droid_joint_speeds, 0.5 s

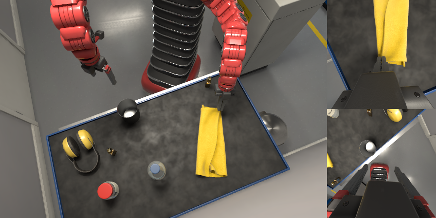R joints 21 36 -25 0 13 -34 31, 662 4 284, 0 0 -100, 0 -100 0, 80. L joints 22 5 26 26 51 -31 12, 506 468 58, 32 15 -93, 42 -91 0, 1. Torso joints 855. Camera 911 393 996, -30 -17 -94, -41 91 -3

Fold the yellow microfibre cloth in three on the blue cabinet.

[0.00, 0.00, 0.00, 0.00, 0.00, 0.00, 0.00, 0.00, -0.07, -0.02, 0.01, 0.00, -0.02, 0.02, 0.08, 1.00, 0.001]
